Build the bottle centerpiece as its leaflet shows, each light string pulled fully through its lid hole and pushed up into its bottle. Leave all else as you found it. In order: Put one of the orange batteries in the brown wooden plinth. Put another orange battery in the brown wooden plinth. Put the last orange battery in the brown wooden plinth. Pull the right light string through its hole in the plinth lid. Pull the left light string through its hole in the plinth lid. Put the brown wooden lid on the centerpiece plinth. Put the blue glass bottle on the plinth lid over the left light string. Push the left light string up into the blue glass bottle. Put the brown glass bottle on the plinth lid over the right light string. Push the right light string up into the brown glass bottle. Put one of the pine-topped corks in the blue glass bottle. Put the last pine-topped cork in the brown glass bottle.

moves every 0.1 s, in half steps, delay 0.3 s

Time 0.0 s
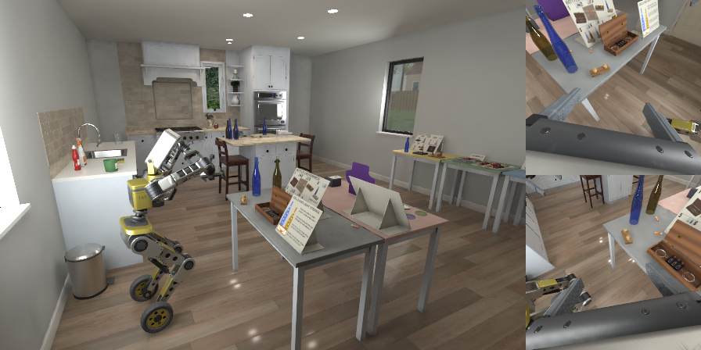C515 R425617655509561579599486500110e364609575 L374618772572561468448518416110e294641809

hold
E511503
E536511
E568521
E592528
E597530
E580525
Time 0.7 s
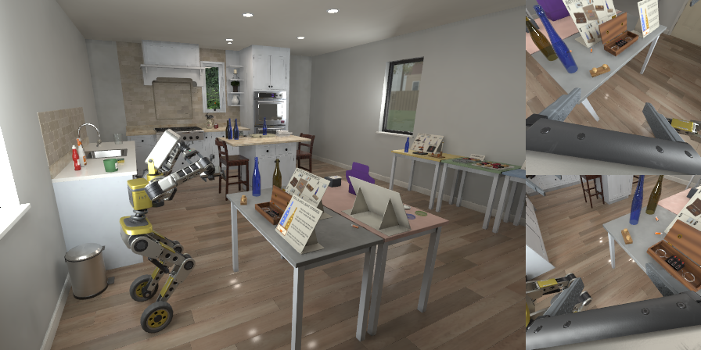C515 R425617655509561579599486500110e364609575 L374618772572561468448518416110e294641809

E549515
hold
hold
hold
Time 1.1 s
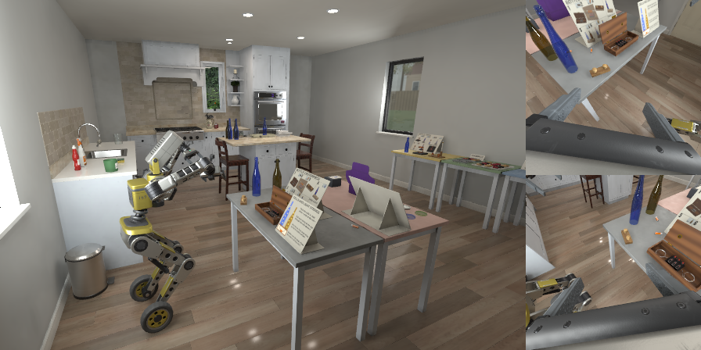C515 R425617656509561579599486500110e364609575 L374618772572561468448518416110e294641809

hold
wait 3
R500494500e500494500 L500494500e500494500
R500482500e500482500 L500482500e500482500
R500472500e500472500 L500472500e500472500
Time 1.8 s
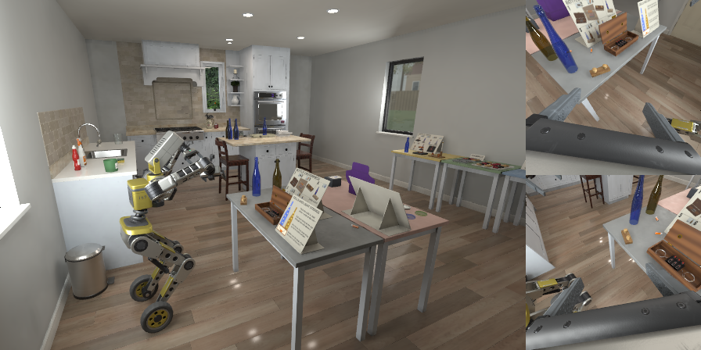C515 R425617656509561579599486500110e364609575 L374618772572561468448518416110e294641809

R500464500e500464500 L500464500e500464500
R500456500e502460501 L500456500e503458500
R500450500e502458501 L500452500e504454501
R500456500e502460501 L500456500e503458500
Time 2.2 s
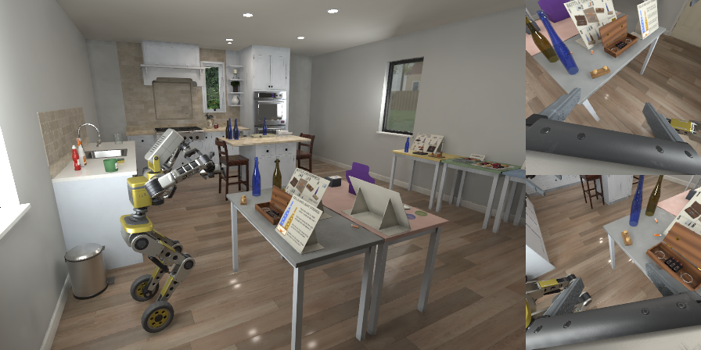C515 R425611656509561579599486500110e364603575 L374612772572561468448518416110e295635809

R500462500e500462500 L500460500e500462500
R500462500e500462500 L500462500e500462500
R500464500e500462500 L500464500e500464500
R500462500e500462500 L500462500e500462500
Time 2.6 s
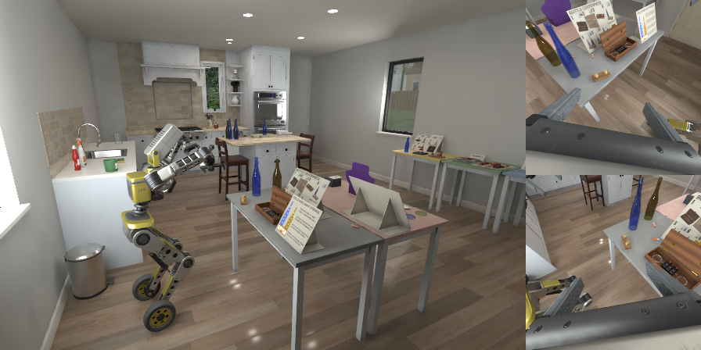C515 R425601655509561579599486500110e364594575 L374602772572561468448518416110e295626809

R500462500e500462500 L500462500e500462500
R500464500e500462500 L500462500e500462500
R500462500e500462500 L500460500e500462500
R500460500e500462500 L500462500e500462500
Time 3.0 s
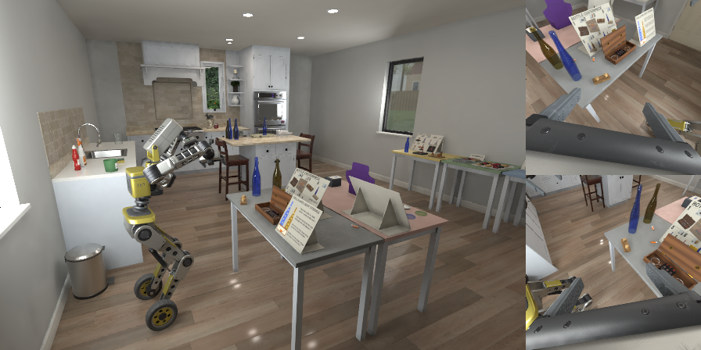C515 R425592655509561579599486500110e364585575 L374593772572561468448518416110e295617809

R500462500e500462500 L500464500e498464499
R500462500e500462500 L500462500e498462499
R500464500e500462500 L500462500e497462500
R500464500e500462500 L500462500e498462499
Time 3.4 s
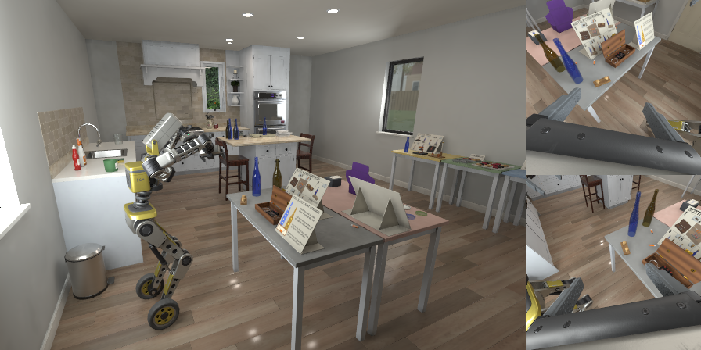C515 R425584655509561579599486500110e364577575 L374585772572561468448518416110e296609809

R500460500e500460500 L500460500e500460500
R500458500e500460500 L500458500e500460500
R500460500e500460500 L500462500e500462500
R500462500e500462500 L500462500e500462500
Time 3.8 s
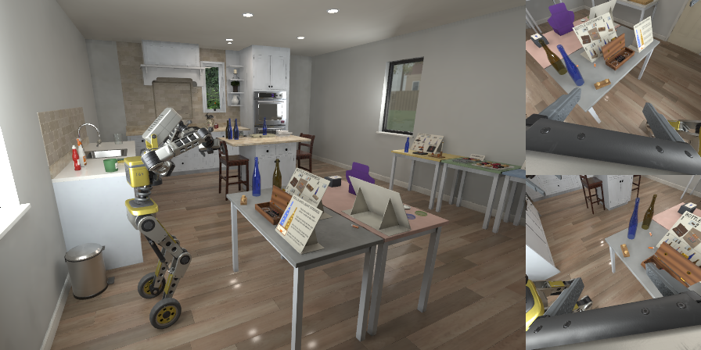C515 R425575655509561579599486500110e364568575 L374576772572561468448518416110e295600809

R500464500e500462500 L500464500e500462500
R500466500e498462499 L500466500e497464500
R500472500e497464498 L500472500e493468500
R500482500e497476498 L500482500e493480500
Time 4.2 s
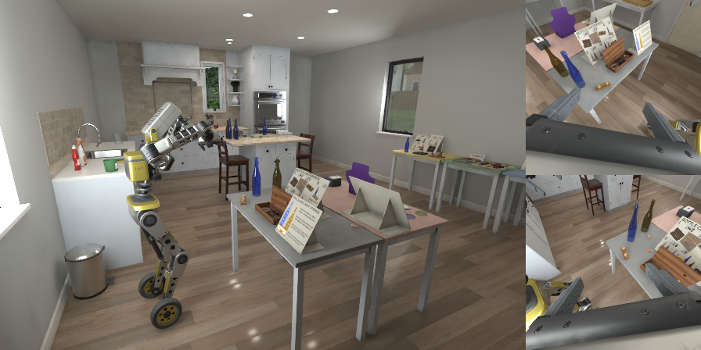C515 R425567655509561579599486500110e364560575 L374568772572561468448518416110e295592809

hold
hold
hold
hold
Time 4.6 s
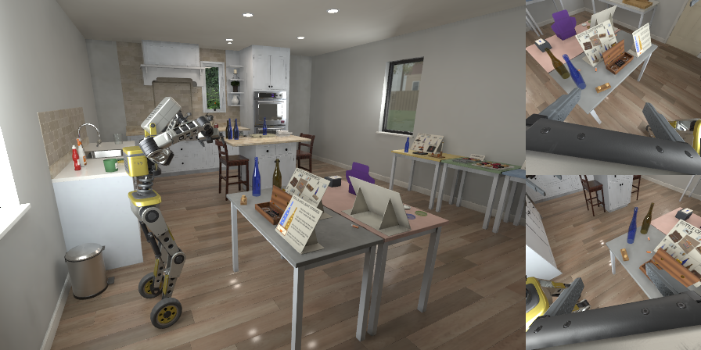C515 R425563655509561579599486500110e364554575 L374564772572561468448518416110e294587809

hold
hold
B500500496
B501500490
B503500482
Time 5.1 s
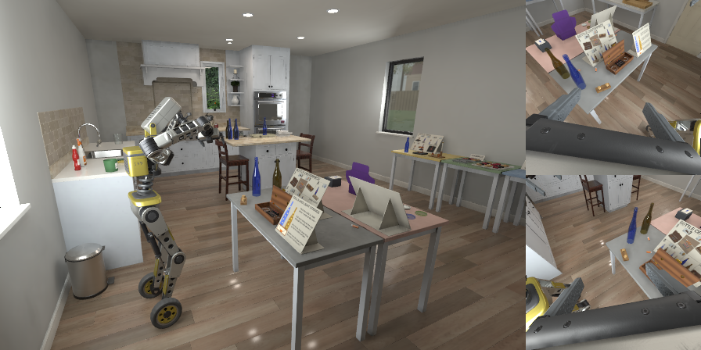C515 R425563655509561579599486500110e364554575 L374564772572561468448518416110e294587809

R500500500 B504500475
B504500468
B504500461
R499500497 B505500454
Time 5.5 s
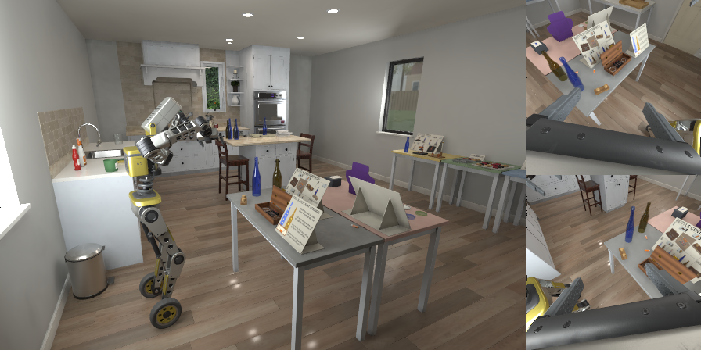C515 R424563651512561578599486496110e361554574 L378564770571561465445518418110e299587810

B507499448
L503500499 B508499443
B508500438
B508500433
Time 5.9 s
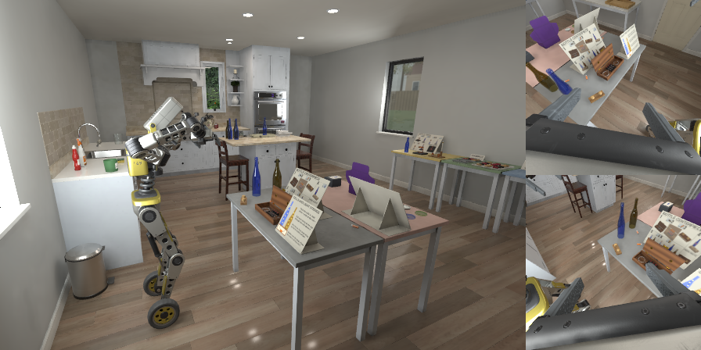C515 R421563636524561576597486481110e345554568 L393564760565561455433518428110e321587811

R498498499 B508499429
B509499426
B510499423
B510500421
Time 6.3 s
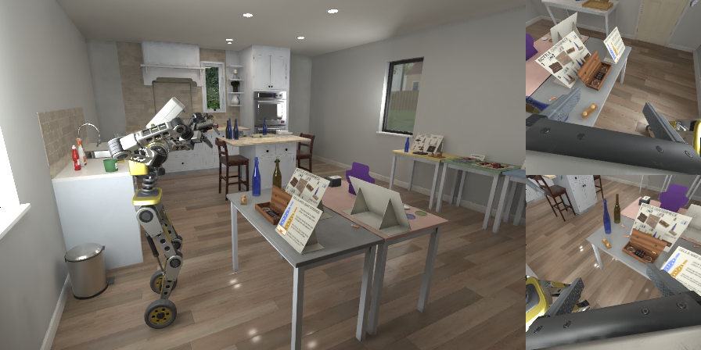C515 R412563616539561569591486462110e324554566 L410564744554561443420518443110e351587808

B510500419
B510499418
B510499418
B510499418
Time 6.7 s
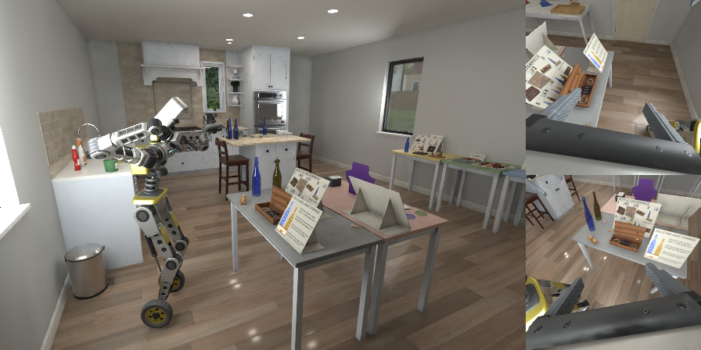C515 R397563596554561558579486441110e300554568 L426564720539561431408517464110e384587797

B510499419
B510499421
B510500424
B509500427
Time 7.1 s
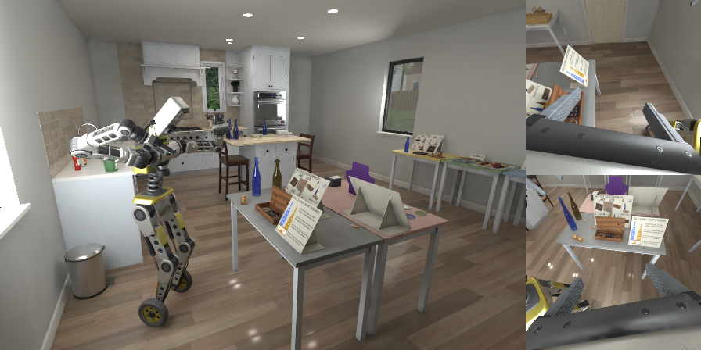C515 R376563579567561542562486423110e275554577 L436564692520561424402517488110e415587777

B508499431
B508499435
B508500440
B507500445
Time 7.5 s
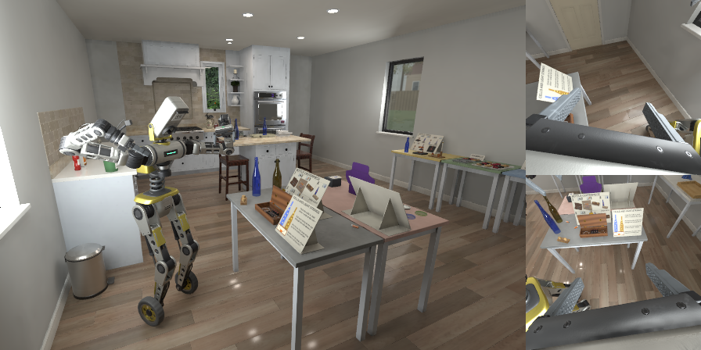C515 R355563569575561526543486411110e256554589 L438564665503561421402517510110e437587753

B506500451
B505500457
B505500463
R501500502 L501500502 B504500470
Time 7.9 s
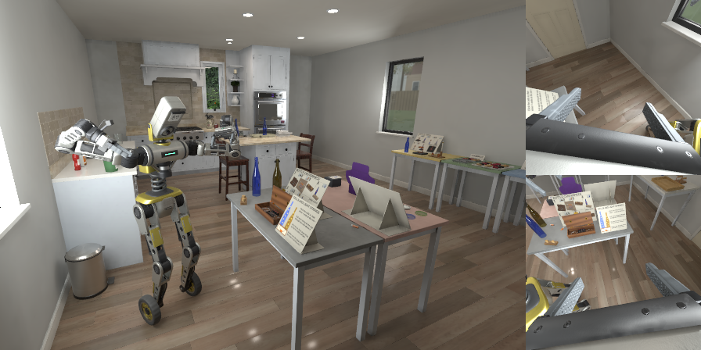C515 R338563565578561513527486405110e243554602 L436564645489561422405518527110e450587732

R503500500 L501500502 B503500477
B502500484
R501500501 L500500503 B501500492
B502500497
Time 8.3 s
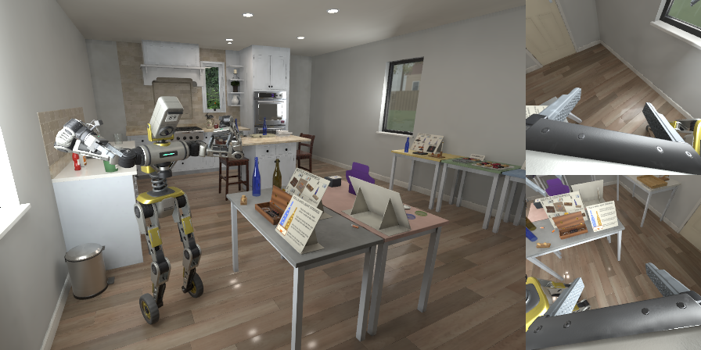C515 R328563564579561505518486403110e237554610 L433564634482561423408518536110e455587719

B507500498
B515499495
B524499491
B531500488
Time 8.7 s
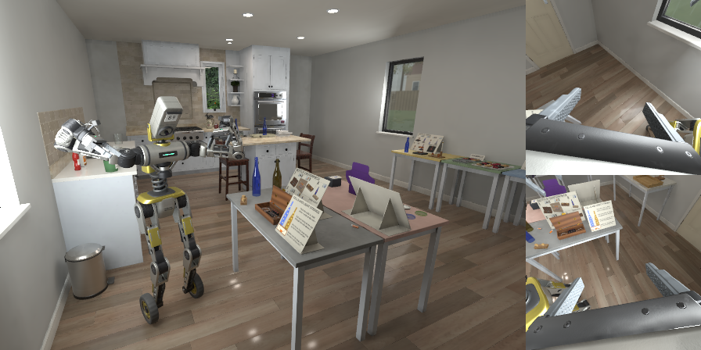C515 R327562563579561504516485402110e237554610 L433563632480561423409518537110e457587716

B538500485
B545499483
B551499481
R501502496 B556499479
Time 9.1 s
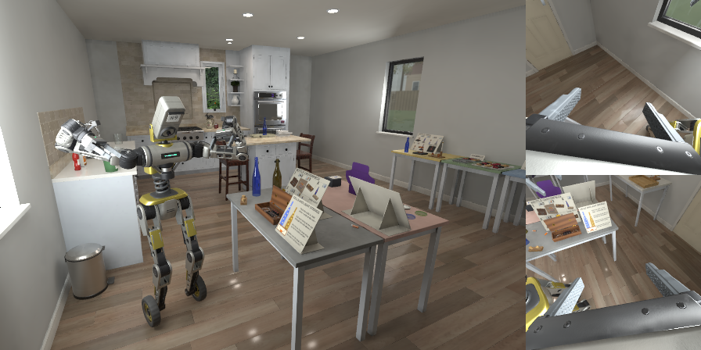C515 R331563555579561502513486402110e242554606 L440564621478561424410518540110e464587707

L501500499 B560499477
B564499476
B566498475
B568498474
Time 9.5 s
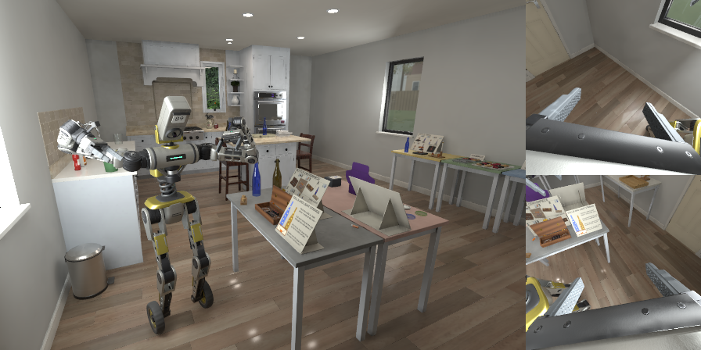C515 R340563536579561496506485401110e256554592 L453564594473561426413518546110e485587676

L498500499 B569498474
B570499474
R500500500 B569499474
B567498475
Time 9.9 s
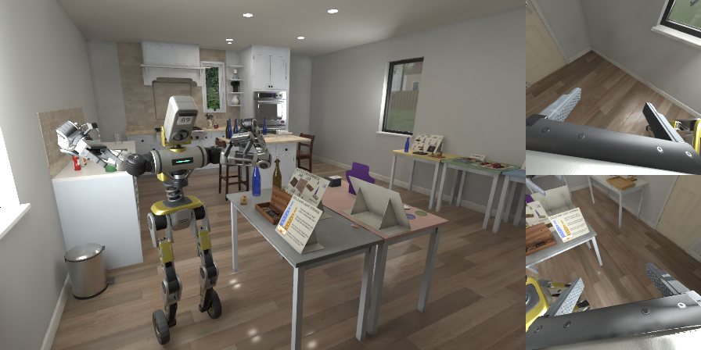C515 R348563517579561491499486401110e266554580 L465564567468561428417518552110e500587651

B564498476
B560499477
B555499479
B550499481
